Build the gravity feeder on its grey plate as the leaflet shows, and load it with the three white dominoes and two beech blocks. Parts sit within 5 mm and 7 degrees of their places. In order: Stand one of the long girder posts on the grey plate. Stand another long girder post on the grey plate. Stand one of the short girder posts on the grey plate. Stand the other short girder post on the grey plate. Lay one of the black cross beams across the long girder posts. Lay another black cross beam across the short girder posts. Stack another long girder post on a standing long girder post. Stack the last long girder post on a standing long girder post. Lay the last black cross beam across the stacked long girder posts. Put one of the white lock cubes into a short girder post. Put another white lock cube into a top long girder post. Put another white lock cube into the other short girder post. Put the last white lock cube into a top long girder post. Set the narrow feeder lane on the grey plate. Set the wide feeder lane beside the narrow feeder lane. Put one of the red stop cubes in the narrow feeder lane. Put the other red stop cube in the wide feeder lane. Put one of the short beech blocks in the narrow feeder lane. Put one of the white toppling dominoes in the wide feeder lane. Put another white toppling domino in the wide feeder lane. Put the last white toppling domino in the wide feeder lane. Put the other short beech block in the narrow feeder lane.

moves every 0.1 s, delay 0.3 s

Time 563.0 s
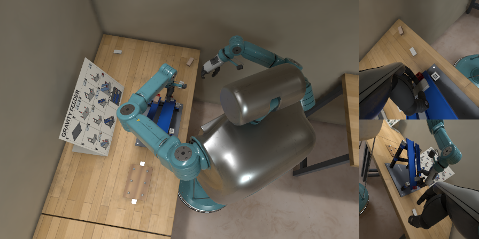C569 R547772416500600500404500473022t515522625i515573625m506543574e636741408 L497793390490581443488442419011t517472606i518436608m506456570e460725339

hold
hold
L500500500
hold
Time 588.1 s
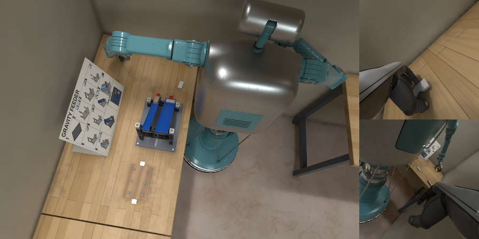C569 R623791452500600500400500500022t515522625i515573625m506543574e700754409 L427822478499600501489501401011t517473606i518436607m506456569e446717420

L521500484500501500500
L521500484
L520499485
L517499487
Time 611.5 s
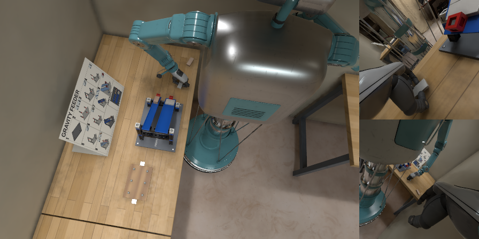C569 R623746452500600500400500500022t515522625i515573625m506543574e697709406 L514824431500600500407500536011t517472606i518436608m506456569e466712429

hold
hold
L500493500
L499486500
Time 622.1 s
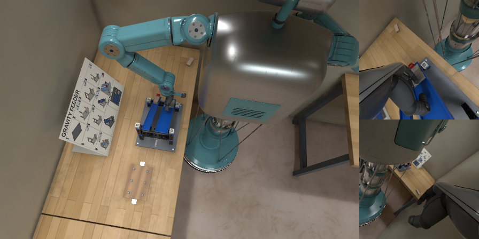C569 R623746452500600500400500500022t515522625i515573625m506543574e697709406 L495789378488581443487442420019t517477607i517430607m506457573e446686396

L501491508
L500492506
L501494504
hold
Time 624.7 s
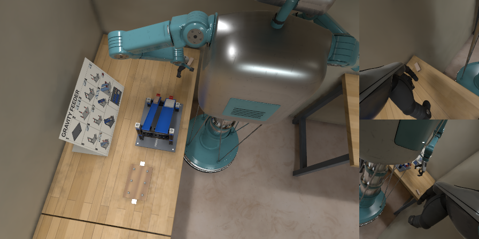C569 R623746452500600500400500500022t515522625i515573625m506543574e697709406 L515790434493598479464478409040t515491616i515415617m506457574e450699402

L511514540508504498500t500503505i500497504
L511514535507503498500t500501503
L510515528505502499500t500502503i501498503
L508517524503501499500t501502501i501498501
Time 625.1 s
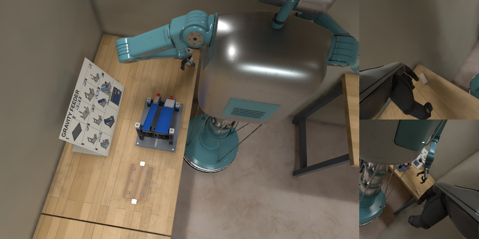C569 R623746452500600500400500500022t515522625i515573625m506543574e697709406 L521796452497600491457491410045t515494620i515412622m506457574e456709405

L508518522t501503501
L507518520501501499500t500502500i500499500
L506515516e512509512
L503511510501500500500
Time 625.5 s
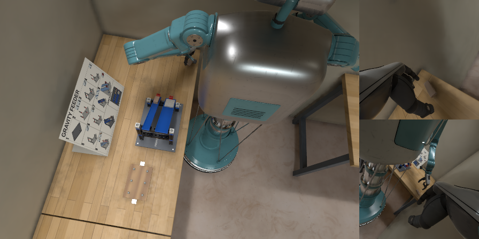C569 R623746452500600500400500500022t515522625i515573625m506543574e697709406 L526802465498600498454498411049t515496624i515409625m506457574e463717409

L502506505501500500500
hold
hold
hold
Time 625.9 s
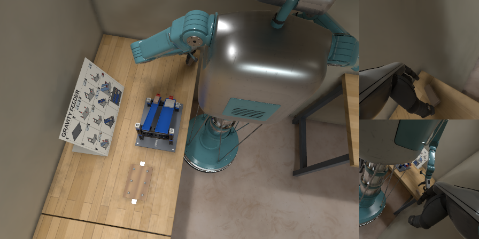C569 R623746453500600500400500500022t515522625i515573625m506543574e697709406 L528809472499600500453499412051t515498624i515407625m506457574e469722413

Lt500501500
Lt500504500i500496500
Lt500508500i500491500
Lt500511499i500489499
Lt500510498i500492498
Lt500506499
hold
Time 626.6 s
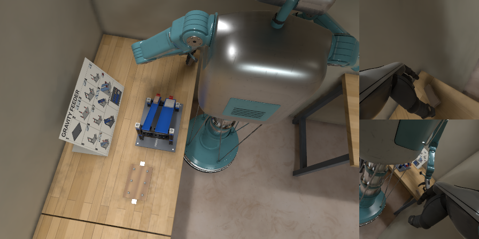C569 R623746452500600500400500500022t515522625i515573625m506543574e697709406 L529809472499600500453500412059t515503624i515402625m506457574e469722413

hold
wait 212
L500502500t500493502i500504501
L500505500t500492502i500505501m500500499
L500508499t500495501i500501500m499500500
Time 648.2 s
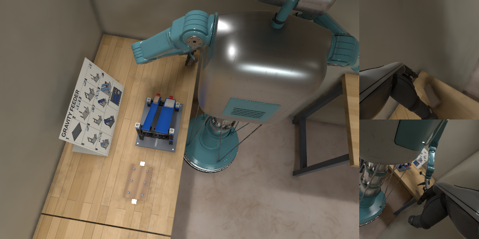C569 R623746452500600500400500500022t515522625i515573625m506543574e697709406 L529809472499600500453500412071t515512623i515397625m506457574e469722413

L500510499t500495500i500500499m499500500
L500511499501501499500t500496500i500498499m500500501
L500511499t500496500i500500499
L500510499t500496500i500503498
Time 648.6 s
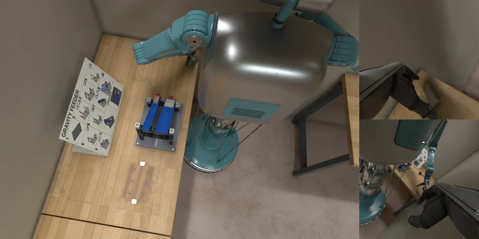C569 R623746453500600500400500500022t515522625i515573625m506543574e697709406 L529812472499600500453500412060t515505625i515405627m506457574e470723413

L501509500t500496500
L501508501t500496500i500493498
L501507501t500495500i500497500m500500499
L500507500t500499500i500502500
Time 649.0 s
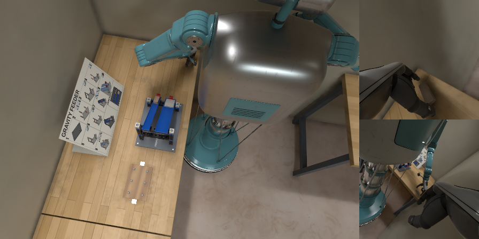C569 R623746452500600500400500500022t515522625i515573625m506543574e697709406 L529816472500600501452501412052t515500625i515410627m506457575e472725412

L500507500t500499500i500503500
L499505500i500502500
L500504500i500499500
Lt500496500i500503500m500500499
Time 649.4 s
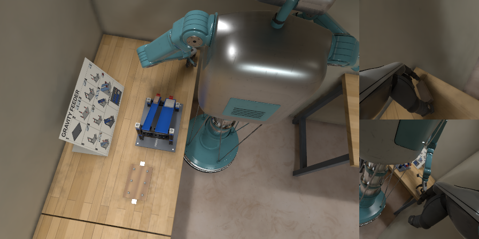C569 R623746452500600500400500500022t515522625i515573625m506543574e697709406 L529819472500600501452501412049t515496625i515408626m506456574e474727412

Lt500500499i500500499m500500501
Lt500501500i500499500m500500501
Lt500496500i500504500m500500499
Lt500501500i500502500m500499500
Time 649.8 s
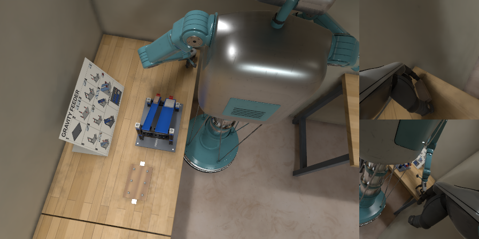C569 R623746452500600500400500500022t515522625i515573625m506543574e697709406 L529821472500600501452501412046t515494625i515410626m506456573e475727412

Lt500496500i500503500m500500501
Lt500496500i500504500m500500501
hold
Lt500496500
Lt500496500i500504500
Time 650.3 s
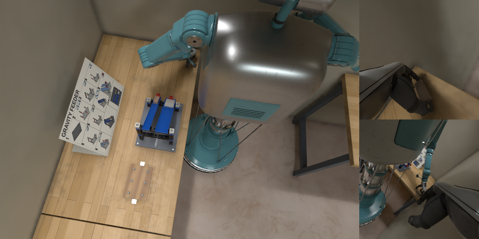C569 R623746452500600500400500500022t515522625i515573625m506543574e697709406 L529821472500600501452501412044t515493624i515412626m506456575e475727412

hold
Lt499500500i500501500
Lt500496500i500504500m500500498
Lt500493500i500507500m500500497
Lt501493500m500500497
Lt501492499i500508499m500500497
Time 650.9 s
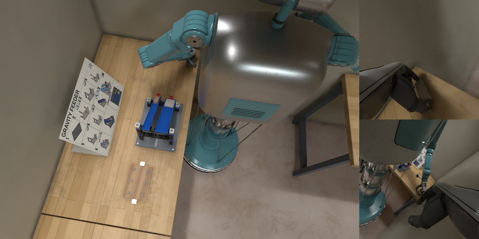C569 R623746452500600500400500500022t515522625i515573625m506543574e697709406 L529821472500600501452501412038t515489625i515416626m506456575e475727412

Lm500500497
L500498501m500500497
L500496501m500500497
L500494500
